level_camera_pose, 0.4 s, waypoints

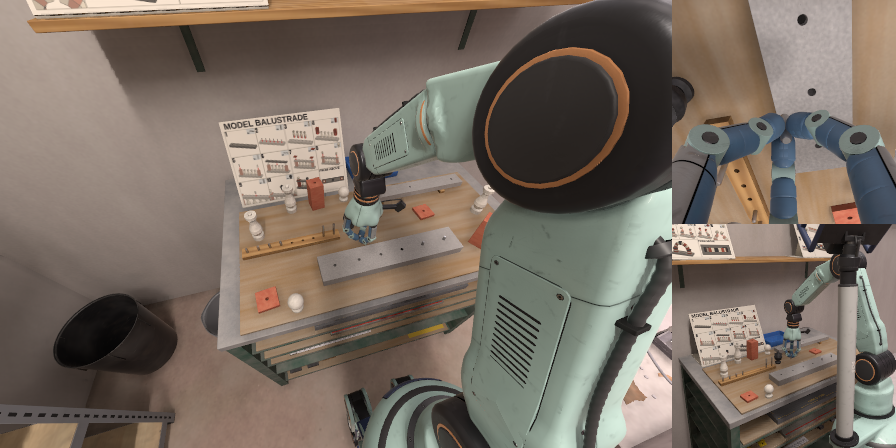R 68 527 399, -1 100 0, -43 0 -90, 3, tips 0 -8 146, 8 6 147, -9 5 146. Base. Head -14 50. Camera 646, 0 77 64, 100 0 0
R517632350499600500457500410003t500500500i500500500m500500500 B500500500 E500500

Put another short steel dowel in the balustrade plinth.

R548635351500600500445500417000t500508496i489494493m510495494
